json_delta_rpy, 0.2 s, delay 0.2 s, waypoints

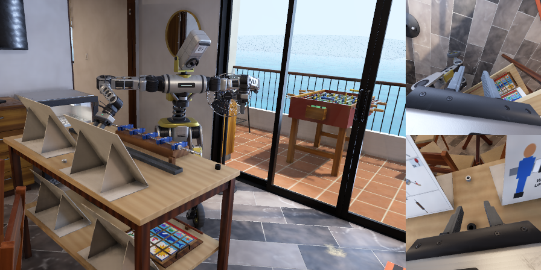R 402 -598 117, 35 -61 -71, -87 -50 0, 48. L 300 330 191, 0 0 -100, 94 -34 0, 40. Base. Camera 2088 -612 610, -90 34 -29, 34 94 5

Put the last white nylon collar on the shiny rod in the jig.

{"right": {"position": {"x": 56.1, "y": -83.2, "z": -22.2}, "rotation": {"roll": -0.1, "pitch": 0.1, "yaw": 0.1}}, "left": {"position": {"x": 0.1, "y": 0.1, "z": 0.0}, "rotation": {"roll": 0.1, "pitch": -0.2, "yaw": -0.5}}}
